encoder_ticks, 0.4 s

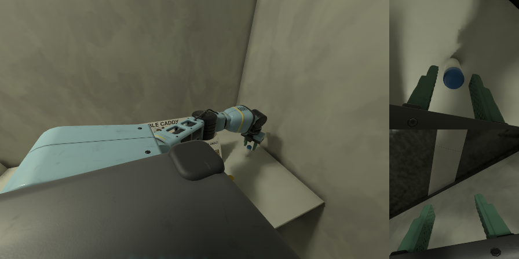R joints 49 108 -38 128 99 -83 51, 271 -474 265, 8 -4 -100, 42 91 -1, 55. L joints 82 37 -81 44 78 -72 -157, 617 434 83, 16 5 -99, 27 -96 0, 43. Torso joints 517. Base. Head 62 35. Camera 53 78 609, 39 72 -57, 88 -47 0
2606,3274,1617,3505,3178,1103,2633,55,2984,2471,1129,2549,2932,1226,263,43,517,0,0,2048,2753,2446

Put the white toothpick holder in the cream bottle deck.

2607,3276,1617,3506,3179,1104,2632,55,2984,2463,1099,2531,2953,1250,263,46,517,0,0,2048,2752,2446
